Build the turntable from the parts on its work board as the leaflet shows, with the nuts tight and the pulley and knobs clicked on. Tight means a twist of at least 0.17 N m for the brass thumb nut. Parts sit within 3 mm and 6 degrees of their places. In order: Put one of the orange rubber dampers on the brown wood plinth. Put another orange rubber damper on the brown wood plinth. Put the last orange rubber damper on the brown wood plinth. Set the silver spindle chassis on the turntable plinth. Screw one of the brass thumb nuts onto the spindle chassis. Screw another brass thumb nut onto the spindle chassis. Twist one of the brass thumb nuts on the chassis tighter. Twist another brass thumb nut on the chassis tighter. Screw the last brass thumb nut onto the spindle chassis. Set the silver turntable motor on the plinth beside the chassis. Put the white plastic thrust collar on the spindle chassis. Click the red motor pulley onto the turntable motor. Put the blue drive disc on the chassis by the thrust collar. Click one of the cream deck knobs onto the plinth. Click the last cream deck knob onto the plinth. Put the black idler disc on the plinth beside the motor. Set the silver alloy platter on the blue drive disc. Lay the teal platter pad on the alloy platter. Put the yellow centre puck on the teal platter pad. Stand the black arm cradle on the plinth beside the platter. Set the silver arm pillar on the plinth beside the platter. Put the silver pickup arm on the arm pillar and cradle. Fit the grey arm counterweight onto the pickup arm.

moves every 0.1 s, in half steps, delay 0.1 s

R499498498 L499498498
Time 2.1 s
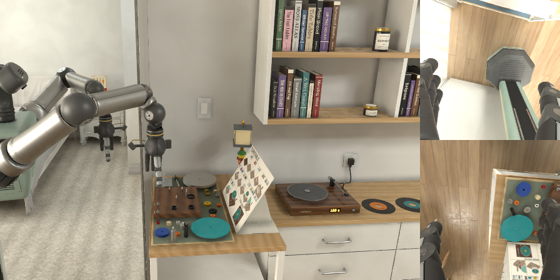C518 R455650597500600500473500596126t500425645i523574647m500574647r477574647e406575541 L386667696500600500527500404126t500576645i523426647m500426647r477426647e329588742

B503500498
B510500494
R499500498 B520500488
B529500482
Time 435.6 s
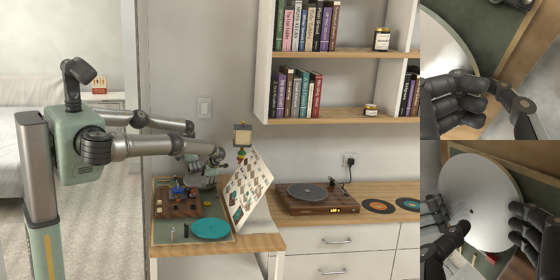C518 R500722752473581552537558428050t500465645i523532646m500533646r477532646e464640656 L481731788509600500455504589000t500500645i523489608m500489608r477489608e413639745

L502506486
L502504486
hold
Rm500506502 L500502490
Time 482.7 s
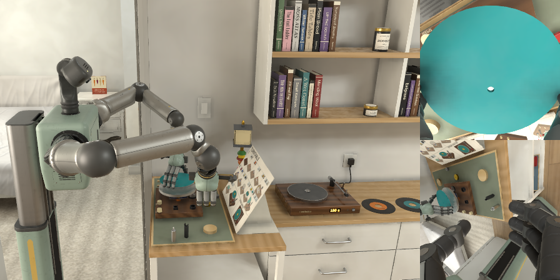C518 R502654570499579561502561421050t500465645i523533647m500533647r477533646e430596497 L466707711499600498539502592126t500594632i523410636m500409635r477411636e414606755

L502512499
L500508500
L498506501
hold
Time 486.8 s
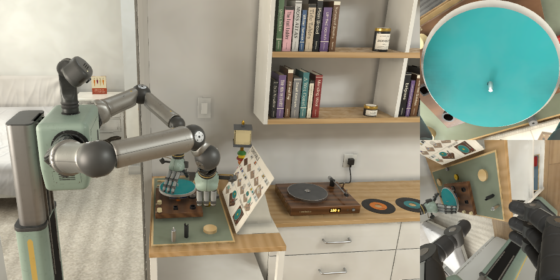C518 R502654570499579561502561421050t500465645i523533647m500533647r477533646e430596497 L467712710499600498539502592126t500602626i523400630m500399629r477400630e416609755

L500456497
L500472500
hold
hold
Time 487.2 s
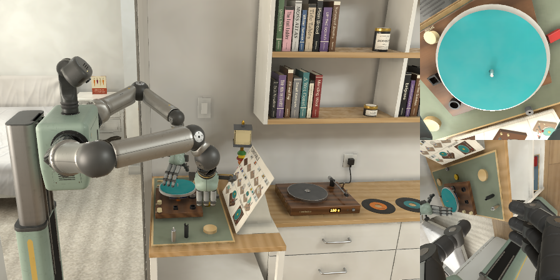C518 R502654570499579561502561421050t500465645i523533647m500533647r477533646e430596497 L467705710499600498539502592126t500602626i523400630m500399629r477400630e414605755

hold
L497498500
Lt500497503m500504503r500499499
Lt500489510i500498499m500512509r500498499
Lt500480515i500500501m500521514
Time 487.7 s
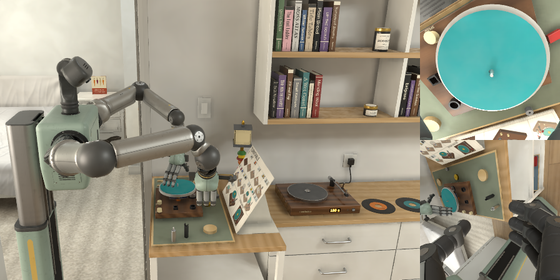C518 R502654570499579561502561421050t500465645i523533647m500533647r477533646e430596497 L467705710499600498539502592126t500600627i523399630m500401631r477400630e414605755

Lt500477516m500523514
Li500499500r500500501
hold
hold
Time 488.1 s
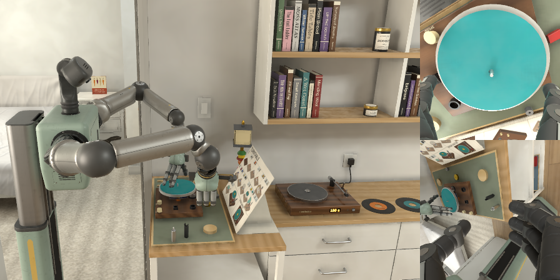C518 R502654570499579561502561421050t500465645i523533647m500533647r477533646e430596497 L467705710499600498539502592126t500579643i523398629m500424645r477397629e414605755

hold
L519498495500498500500t500497501m500503501
L542498489500490500500t500494500m500506500
L567500485500476500500t500491500m500509500r500500499
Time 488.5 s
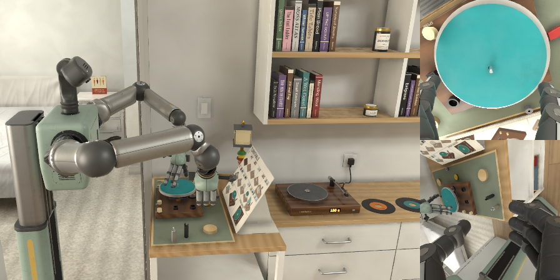C518 R502654570499579561502561421050t500465645i523533647m500533647r477533646e430596497 L470704709499600498537502593126t500575645i523397629m500427647r477398630e416605754

L586500483499462498500t500490500m500510500
L601498478499454498500t500490500m500510500e570502437
L603500479499452498500t500491500m500510500
L592510480499452498500t500493500m500511500
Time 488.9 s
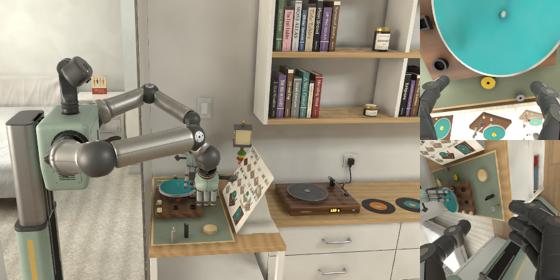C518 R502654570499579561502561421050t500465645i523533647m500533647r477533646e430596497 L490705705500600497510503600106t500563645i523397629m500439647r477401633e428605744

L572526484499456498500t500494500m500511500
L537548491499470498500t500494500m500511500
L507564499500486500500t500493500m500511500
L495560504t500492499m500512500
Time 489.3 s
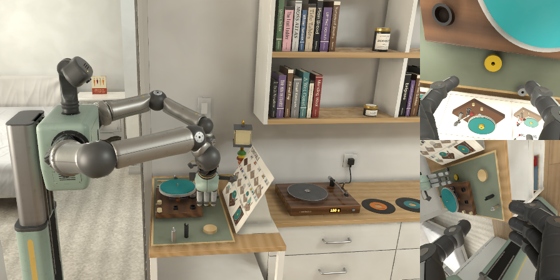C518 R502655570499579561502561421050t500465645i523533647m500533647r477533646e429596497 L503713702500600496482503598086t500556646i523397629m500453647r477402633e439611733

L494542502t500492499m500512500
L494520502t500491500m500512500
Lt500491500m500505500
Lt500491500m500505500
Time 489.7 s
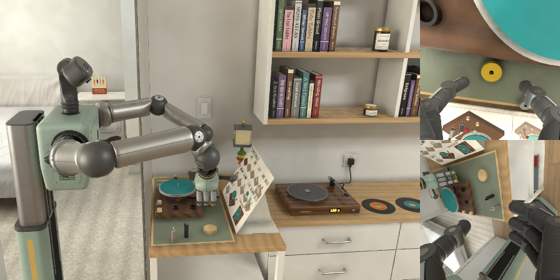C518 R502654570499579561502561421050t500465645i523533647m500533647r477533646e429596497 L502720703500600497481503598063t500548645i523397629m500466647r477402633e440617732

Lt500491500m500503500
Lt500491500
Lt500490500
Lt500498500i500501501m500506499r500496497
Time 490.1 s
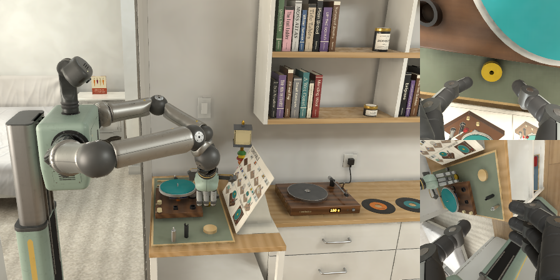C518 R502654570499579561502561421050t500465645i523533647m500533647r477533646e429596497 L502720702500600497482503598051t500538645i523397629m500469647r477402633e440617732

Lt500499500i500501500m500501500r500496496
Lt500497500r500496496
Li500499499m500498500
Li500498498
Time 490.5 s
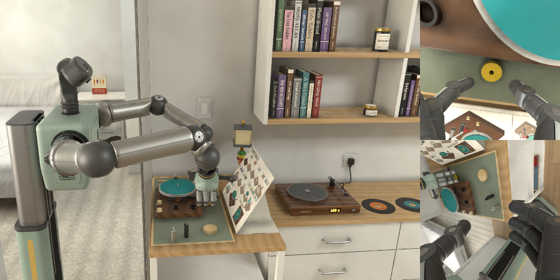C518 R502654570499579561502561421050t500465645i523533647m500533647r477533646e429596497 L502720702500600497482503598045t500534645i523401632m500471647r477399630e440617732

hold
L498502501i500496496
L501516502i500496496
L501534502
L500542500
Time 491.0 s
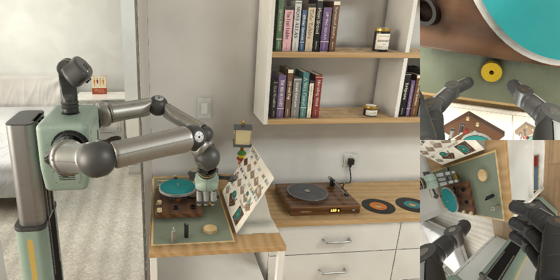C518 R502654570499579561502561421050t500465645i523533647m500533647r477533646e429596497 L502722703500600497482503598044t500532645i523401632m500470647r477397629e440618732

L500538500
L500528500
L500518500
L498510501499500498500
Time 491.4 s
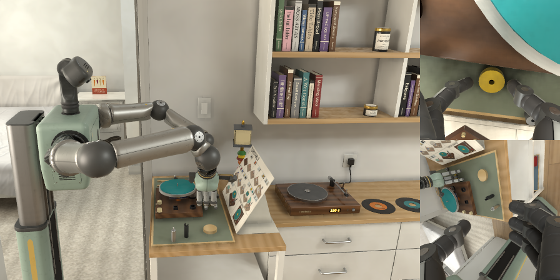C518 R502654570499579561502561421050t500465645i523533647m500533647r477533646e429596497 L503730702500600497482503598044t500532645i523400632m500470647r477397629e441623730

L498504501
L498502501
hold
Lt500498500i500497497m500501500
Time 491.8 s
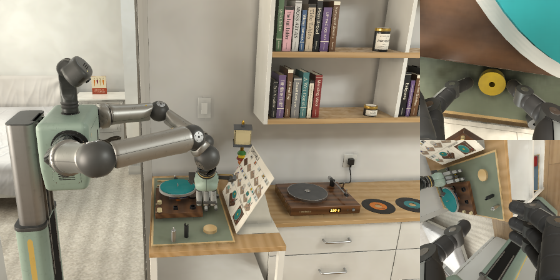C518 R502654570499579561502561421050t500465645i523533647m500533647r477533646e429596497 L503731702501600497481503598043t500532645i523400632m500470647r477397629e441624730

Lt500495500m500505500
L498502501
Lt500495500m500505500
Lt500494500m500504500
Lm500503500
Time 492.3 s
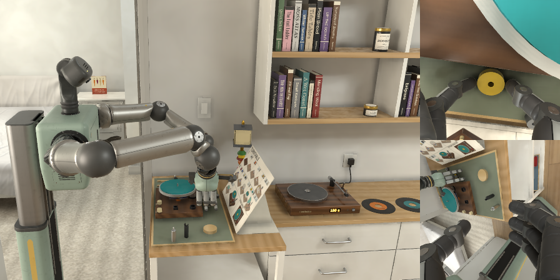C518 R502654570499579561502561421050t500465645i523533647m500533647r477533646e430596497 L503731703501600497481503598037t500530645i523401633m500475647r477397629e441624730

Lt500494500
Lt500495499i500497497m500505499r500502502
Lt500494498i500501500m500507498r500504504
Lt500493498i500502502r500506505
Li500502502r500506505
